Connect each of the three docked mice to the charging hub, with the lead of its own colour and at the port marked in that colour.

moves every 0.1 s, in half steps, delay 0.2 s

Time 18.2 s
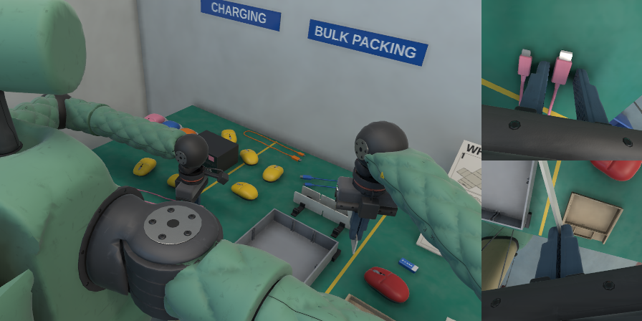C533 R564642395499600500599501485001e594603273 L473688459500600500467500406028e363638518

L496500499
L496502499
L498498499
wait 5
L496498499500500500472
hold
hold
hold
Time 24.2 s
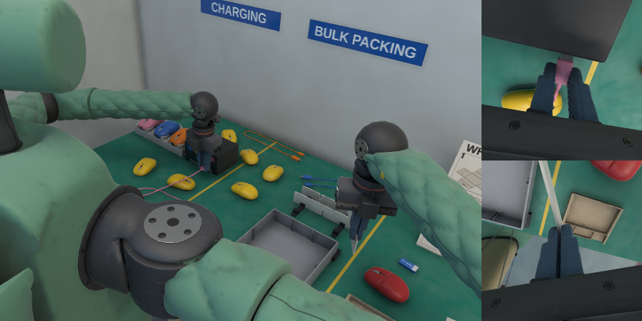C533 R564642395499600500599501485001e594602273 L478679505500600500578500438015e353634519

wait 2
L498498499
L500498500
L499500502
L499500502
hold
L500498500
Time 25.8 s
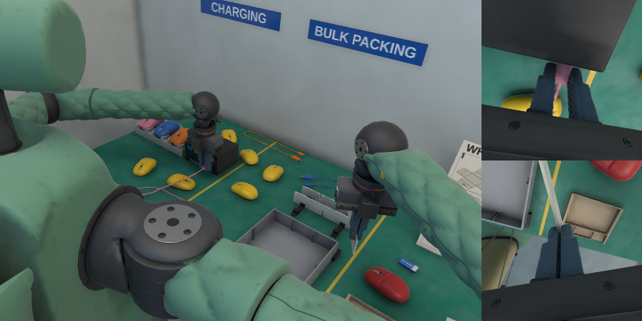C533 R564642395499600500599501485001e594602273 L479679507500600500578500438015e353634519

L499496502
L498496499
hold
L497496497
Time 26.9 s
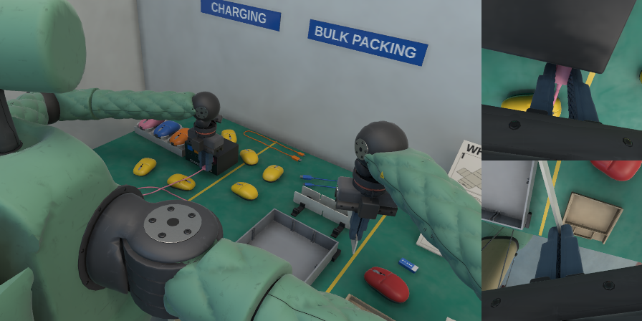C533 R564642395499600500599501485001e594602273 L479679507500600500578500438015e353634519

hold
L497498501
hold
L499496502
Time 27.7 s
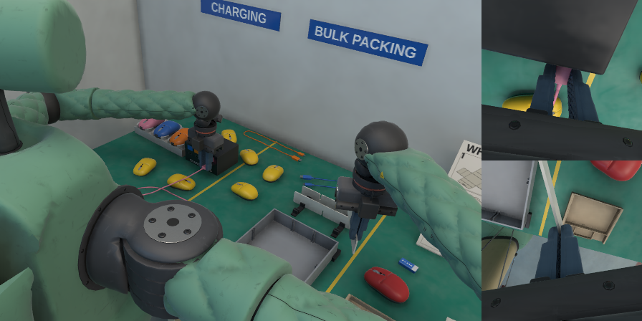C533 R564642395499600500599501485001e594602273 L479679507500600500578500438015e354634519

L501496503
hold
L499496502
L501496503
hold
L501496503
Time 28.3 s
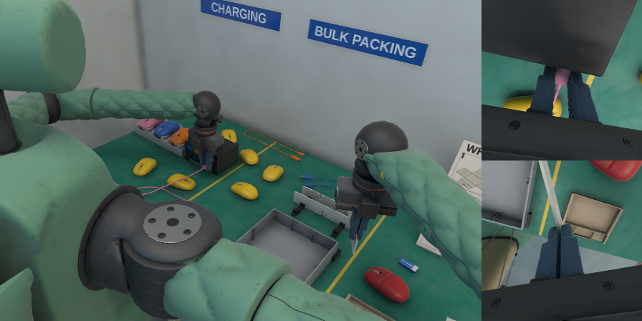C533 R564642395499600500599501485001e594602273 L479679507500600500578500438015e354634519

L500496504
hold
L502496505
hold
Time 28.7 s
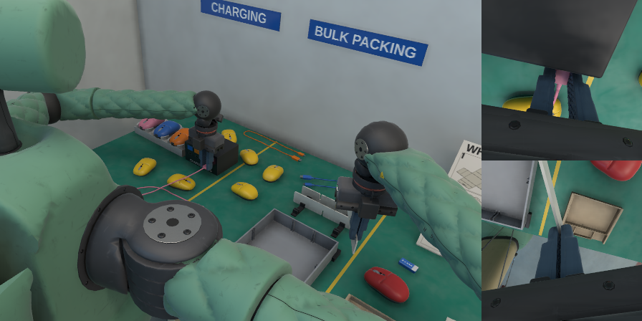C533 R564642395499600500599501485001e594602273 L479679508500600500578500438015e354634519

hold
L498496499
hold
hold
L498496499500500500500
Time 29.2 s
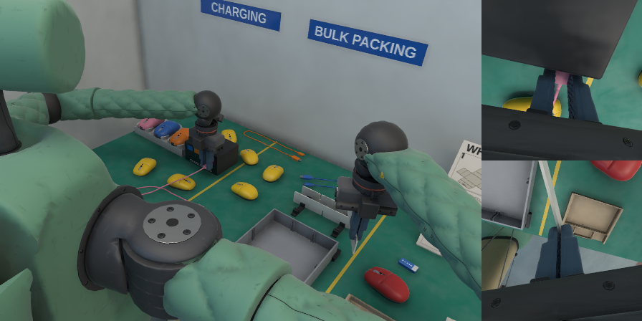C533 R564642395499600500599501485001e594602273 L479679508500600500578500438015e354634519

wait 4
L499496502
hold
hold
L501496503
hold
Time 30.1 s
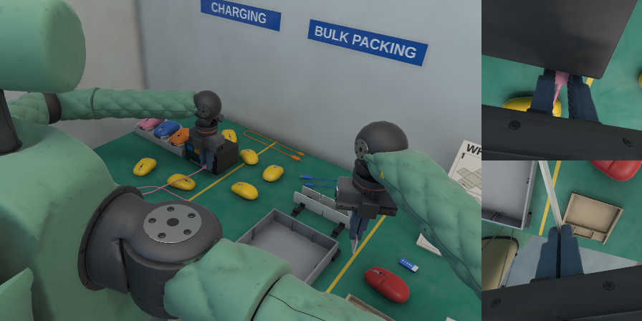C533 R564642395499600500599501485001e594602273 L479679508499600499578500438015e354634519

L500496504
L502496505
hold
hold
L501496503
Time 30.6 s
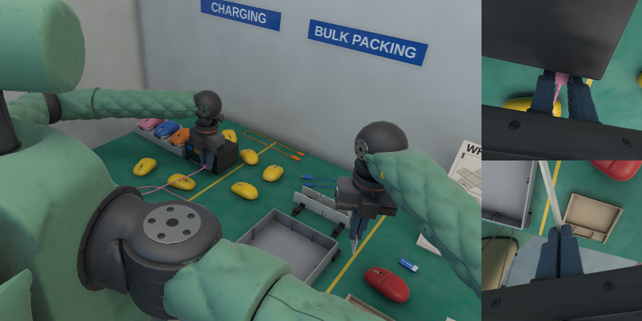C533 R564642395499600500599501485001e594602273 L480679508499600499578500438015e355634519

L501496503
hold
L500496504
L502496505
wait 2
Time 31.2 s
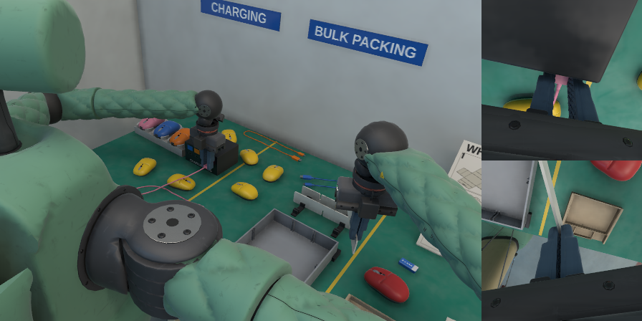C533 R564642395499600500599501485001e594602273 L480679508499600499578500438015e355634519

L502496505
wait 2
L504496506
hold
L504496508
L505496508
hold
L498498499501500498500
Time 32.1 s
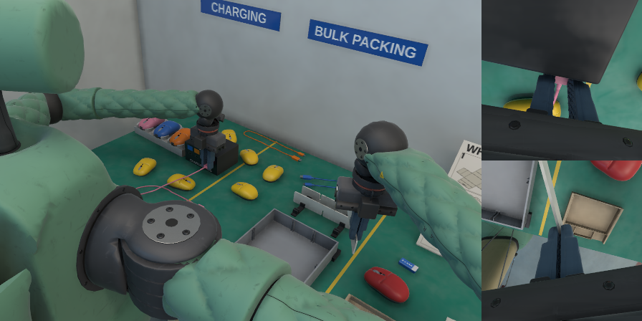C533 R564642395499600500599501485001e594602273 L480679508498600499578500438015e356634519

hold
hold
hold
L500496500503500499500
hold
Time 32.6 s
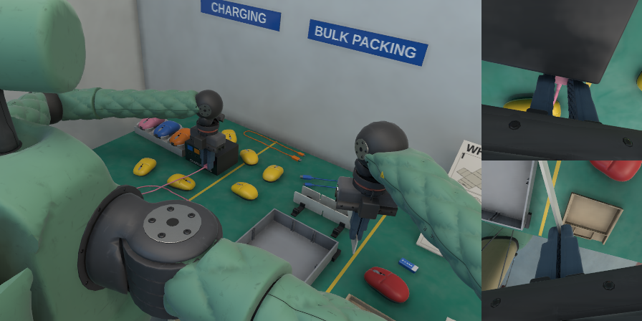C533 R564642395499600500599501485001e594602273 L480679508499600499578500438015e355634519

hold
L500496500501500496500
L498496499
hold
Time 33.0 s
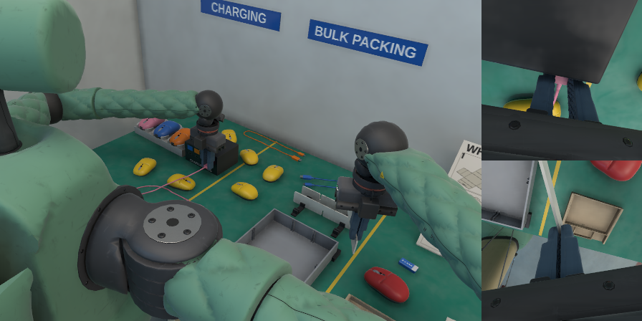C533 R564642395499600500599501485001e594602273 L480679508499600500578501438015e355634519

hold
hold
L497496497
hold
hold
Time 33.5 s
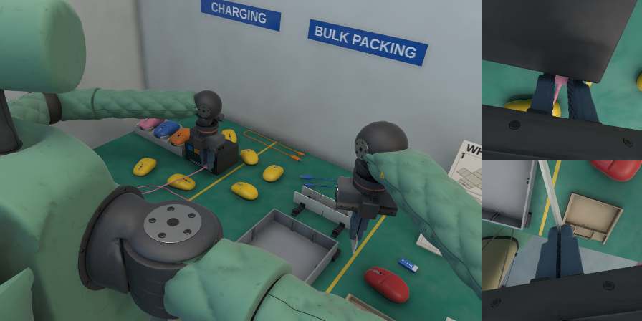C533 R564642395499600500599501485001e594602273 L480679508500600500578500438015e355634519

hold
hold
hold
L498496499
hold
hold
hold
L498498499
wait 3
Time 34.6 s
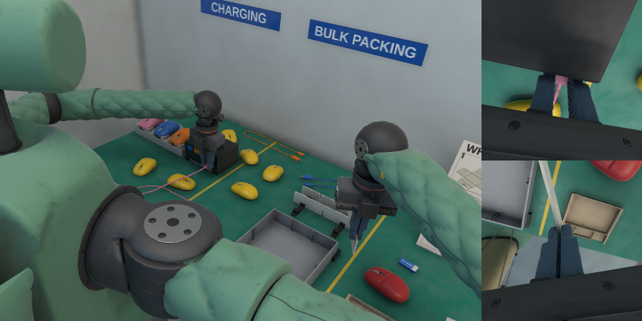C533 R564642395499600500599501485001e594602273 L480679508500600500578500438015e354634519

L498498499500500500514
L496496499500500500511
hold
hold
L498496499
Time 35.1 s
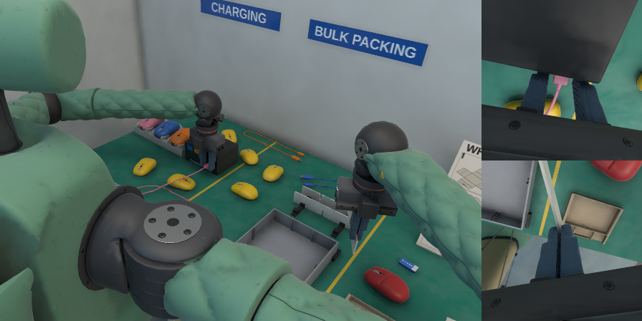C533 R564642395499600500599501485001e594602273 L480679508500600500578500438026e354634519

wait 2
L497494497
L497482497
L495466496503500499500
L493452491503506497500
L491446484503512499500
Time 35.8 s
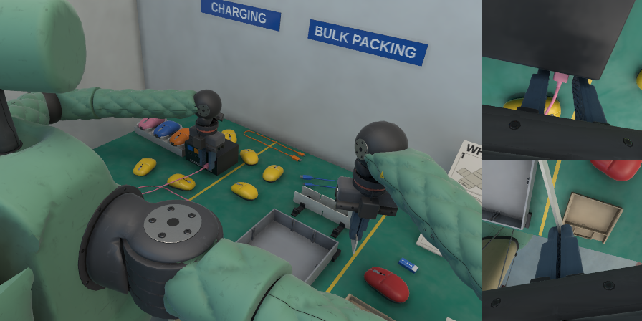C533 R564642395499600500599501485001e594602273 L480677508500600500578500438026e354633519

L490450475501522498500
L492458469500530500500
L494468464500534500500
L496472458500534500500
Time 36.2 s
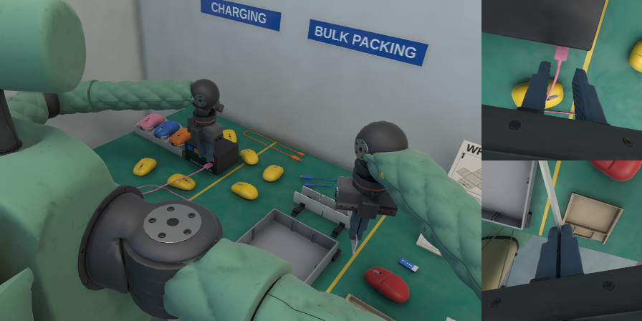C533 R564642395499600500599501485001e594602273 L479668505502600502573500431026e354629520

L495476456500536500500
L495482456502536501500e516486504
L495488456502534501500
L496494458499534502500
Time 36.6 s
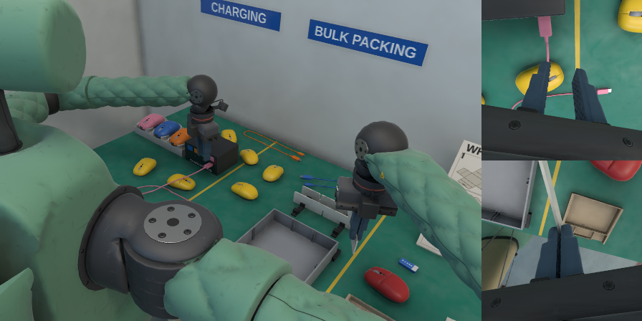C533 R564642395499600500599501485001e594602273 L478662496502600502551500414026e355626520

L496500460499534502500
L494502459500536500500
L493504461500534500500
L494506459500534500500
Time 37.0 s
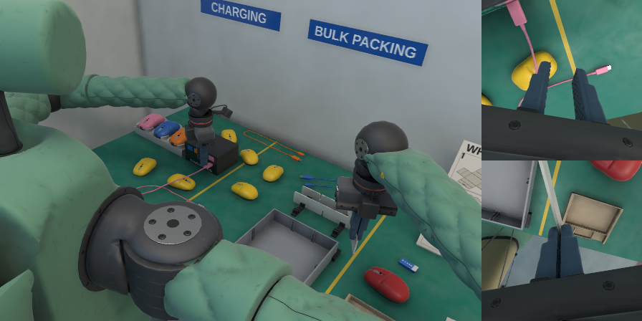C533 R564642395499600500599501485001e594603273 L477662488501600502528501404026e357625521

L495510462500534500500
L496512460500534500500
L496516460499534502500
L494520459499534502500
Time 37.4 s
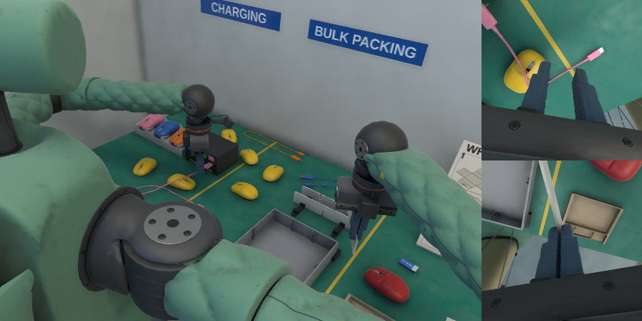C533 R564642395499600500599501485001e594603273 L477663481502600502506502400026e358626521

L493524461500534500500
L494524466500530500500
L496520471500524500500
L498516478500518500500
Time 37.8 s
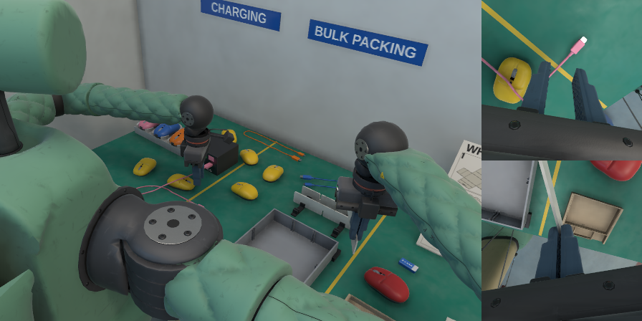C533 R564642395499600500599501485001e594603273 L476669472501600501479502402026e361629520

L498508489
hold
hold
L484498509500498500500
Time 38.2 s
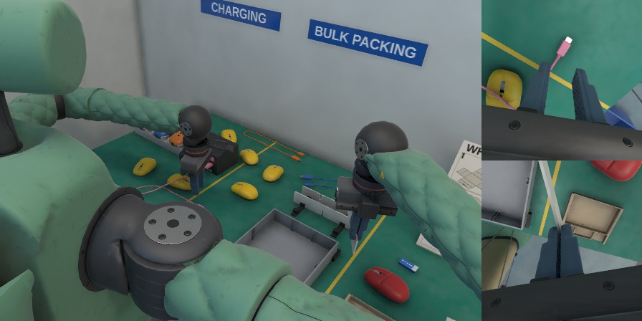C533 R564642395499600500599501485001e594603273 L476672468501600501469501405026e362631520

L468498518500496500503e464494499
L449500528500492500500
L438500534500490500496
L427502541500488500500
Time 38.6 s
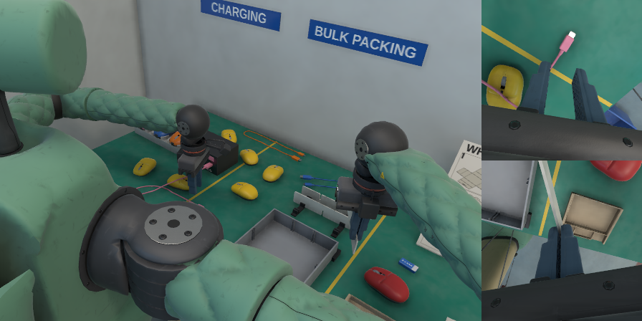C533 R564642395499600500599501485001e594603273 L473672470501600501470501405026e358630520

L421500545500486500491
L419500546497486501500
L421500545497486501500
L424502544500486500500
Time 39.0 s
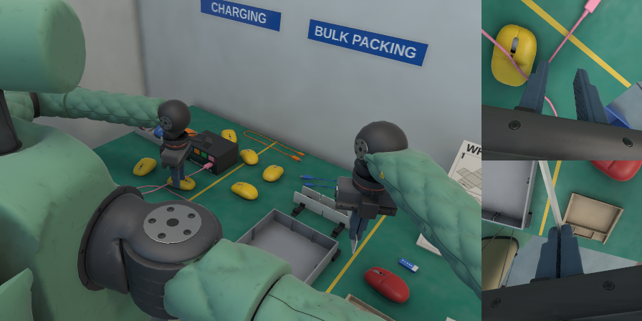C533 R564642395499600500599501485001e594602273 L457673479501600501479501402029e335629517

L432502539500488500492e426490476
L443502532499492502500
L460500521499494502500
L477500511
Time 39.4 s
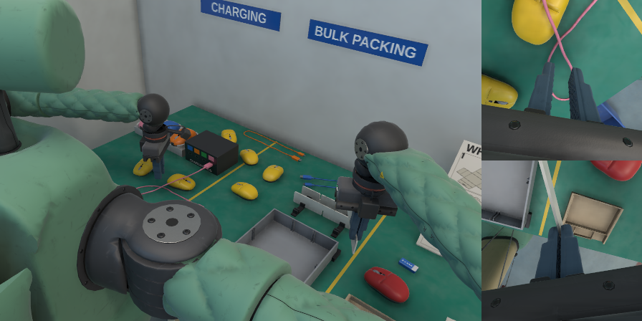C533 R564642395499600500599501485001e594602273 L442673488501600500488500401018e318627512

L490498503
hold
hold
L496506499
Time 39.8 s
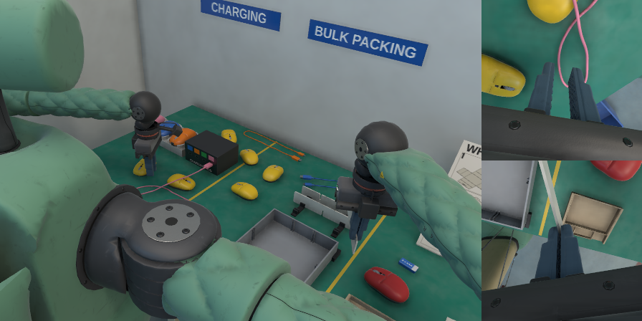C533 R564642395499600500599501485001e594602273 L439674491500600500490500400018e315627510

L496516499501498498500
L497530501501496498500
L497538501500494500500
L497544501
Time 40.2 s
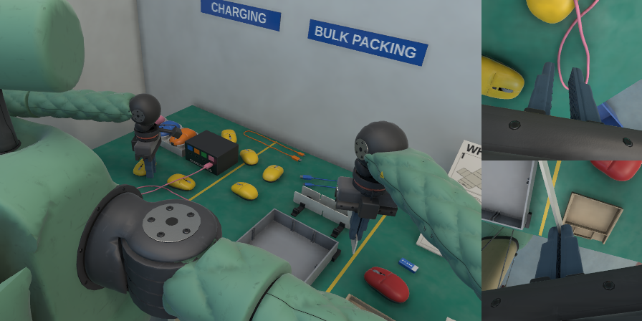C533 R564642395499600500599501485001e594602273 L438676491501600500491500400018e314628510

L497542501500496500500
L497534501501496498500
L498522499
L498510499500498500500
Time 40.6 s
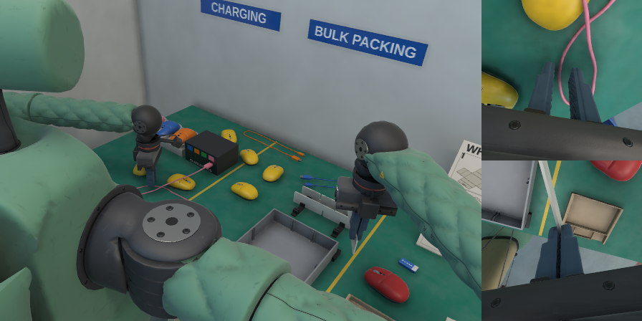C533 R564642395499600500599501485001e594602273 L438686491501600500495500400018e314633509

hold
hold
hold
L496498499501500498496
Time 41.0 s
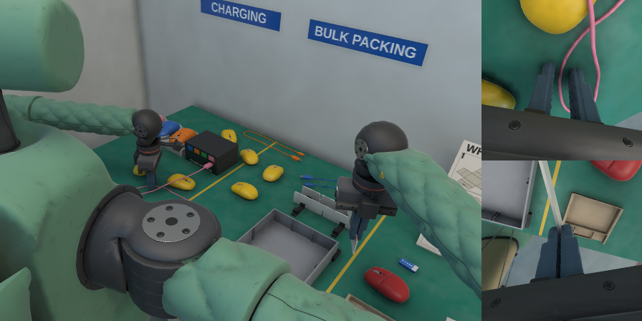C533 R564642395499600500599501485001e594602273 L438688491500600500496500400018e314634509

hold
hold
L500498500500500500496
hold
L498498499500500500497
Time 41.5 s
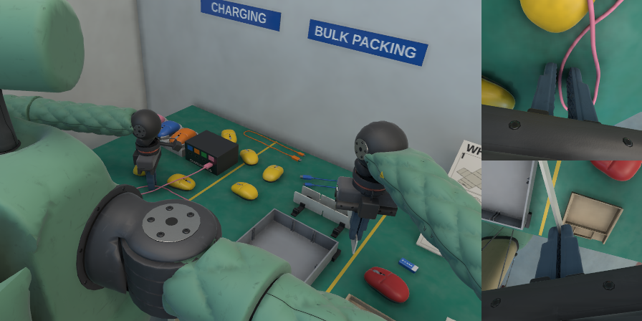C533 R564642395499600500599501485001e594602273 L438688491501600500496500400009e313634508

hold
L497496497500500500497
hold
L498498499
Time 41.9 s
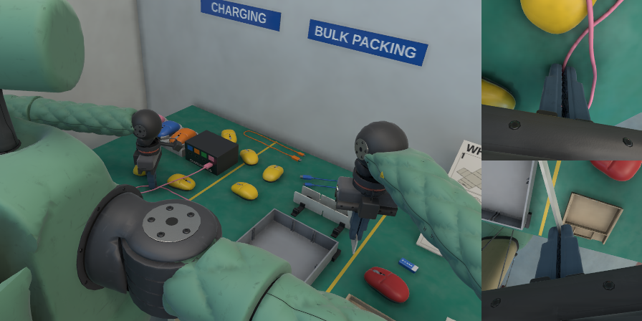C533 R564642395499600500599501485001e594602273 L438688491501600500496500400002e313634508

hold
L498498499
L498498499500500500505
hold
hold
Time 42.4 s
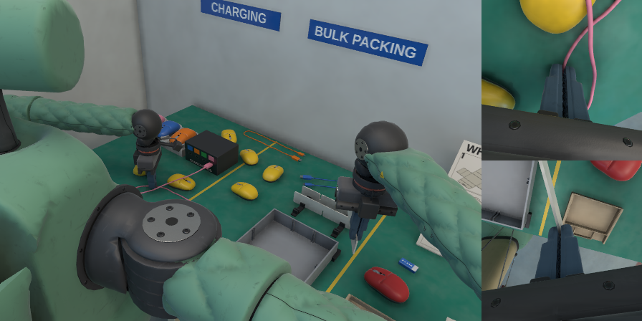C533 R564642395499600500599501485001e594602273 L438688491501600500496500400002e313634508

L498496499500500500505
hold
hold
hold
L496488500500498500500
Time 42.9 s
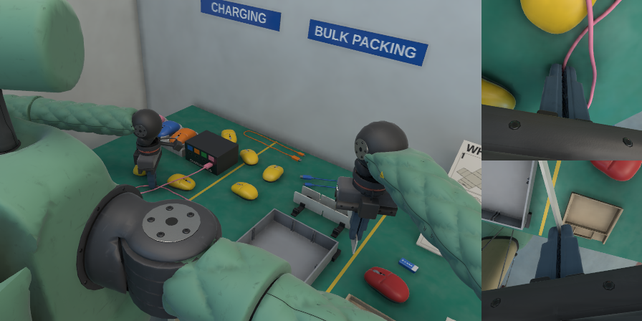C533 R564642395499600500599501485001e594602273 L438687491500600500496500400003e314634508

L493476502500496500500
L492462504501494498500e499478504
L490452505502492501500
L486444508500490500500
L486442510500488500500
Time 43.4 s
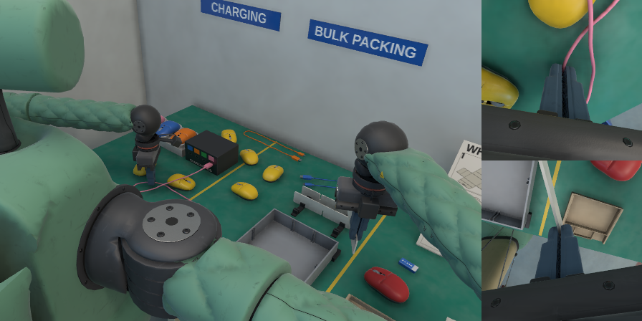C533 R564642395499600500599501485001e594602273 L437682492501600500499500400003e312630509

L485444511500482500500
L485448511500476500500
L485454511500472500500
L486456514500472500500
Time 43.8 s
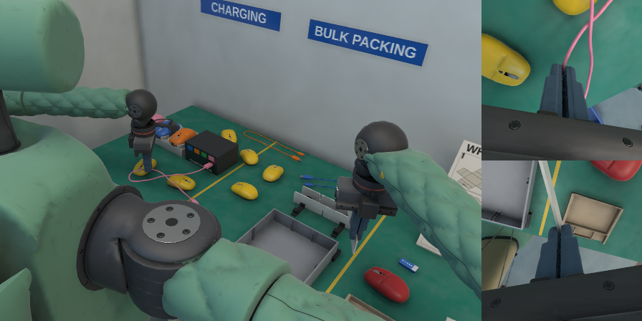C533 R564642395499600500599501485001e594602273 L435671494501600500510500400003e310625509

L485460516500472500500
L485464516500472500500
L484468515500472500500
L485472516500470500500
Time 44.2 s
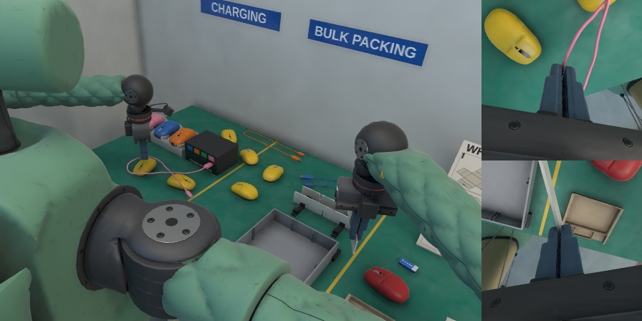C533 R564642395499600500599501485001e594602273 L433663497501600500527500404003e308623508

L487472517500470500500e492484499
L487472517500472500500
L487472517500472500500
L487474517500472500500
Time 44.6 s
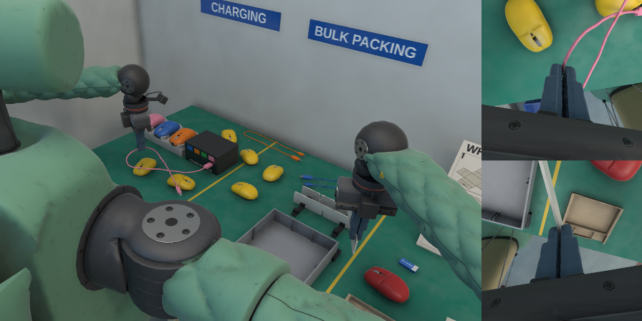C533 R564642395499600500599501485001e594602273 L430657501501600500549500413003e305618507

L487474517500472500500
L488476515500472500500
L488476515500470500500
L489476517501470498500
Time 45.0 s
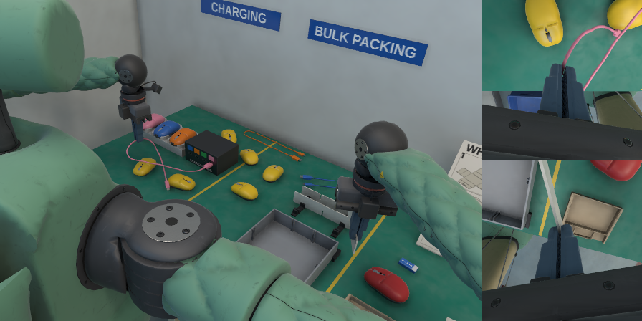C533 R564642395499600500599501485001e594602273 L428652505500600500565500424003e303616507

L489476517501472498500
L489478517500472500500
L490480515500472500500
L489480517500472500500
